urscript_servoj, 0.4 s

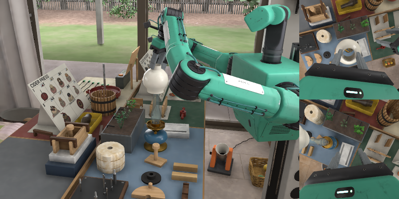R joints 96 71 -65 129 -84 98 44, 464 -310 1112, 34 9 -94, 26 -96 0, 59. L joints 107 5 -68 93 93 -99 -131, 498 -121 1206, 25 -22 -94, -66 -75 -1, 46. Torso joints 579. Base. Camera 671 1086 1532, -11 -92 -37, -99 12 1
servoj([1.6711, 1.2308, -1.1300, 2.2487, -1.4611, 1.7043, 0.7610]) # right
rq_move(117) # right
servoj([1.8653, 0.0944, -1.1887, 1.6244, 1.6296, -1.7333, -2.2925]) # left
rq_move(149) # left
set_torso([0.579])
set_base([0.000, 0.000, 0.0000])

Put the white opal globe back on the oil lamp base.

servoj([1.6718, 1.2289, -1.1307, 2.2490, -1.4624, 1.7061, 0.7631]) # right
servoj([1.7632, 0.0943, -1.2585, 1.7243, 1.5349, -1.6606, -2.2277]) # left
rq_move(163) # left
set_base([0.000, 0.000, -0.0002])
